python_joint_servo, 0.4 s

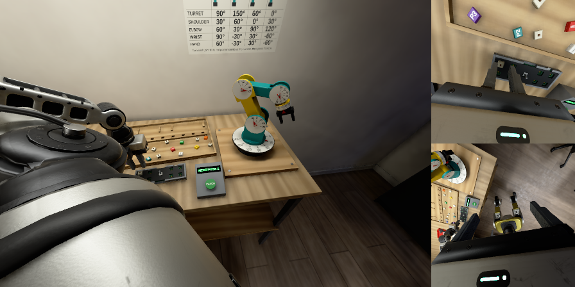R joints 156 -5 -140 47 -12 111 -146, 401 -41 536, 0 0 -100, 0 -100 0, 110. L joints 55 129 -95 127 88 -51 57, 133 494 64, 0 0 -100, 85 -52 0, 24. Torso joints 464. Base. Head 45 43. Camera 98 58 483, 52 52 -68, 71 -71 0
right.servo_j([2.727, -0.085, -2.446, 0.817, -0.214, 1.941, -2.545])
right.gripper.move(0.110)
left.servo_j([0.959, 2.245, -1.654, 2.216, 1.542, -0.893, 0.990])
left.gripper.move(0.024)
torso.move(0.464)
base.move(0.000, 0.000, 0.000)
head.move(0.785, 0.751)

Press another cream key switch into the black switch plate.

right.servo_j([2.728, -0.085, -2.446, 0.816, -0.214, 1.942, -2.545])
left.servo_j([0.978, 2.046, -1.505, 2.029, 1.610, -1.035, 1.345])
left.gripper.move(0.025)
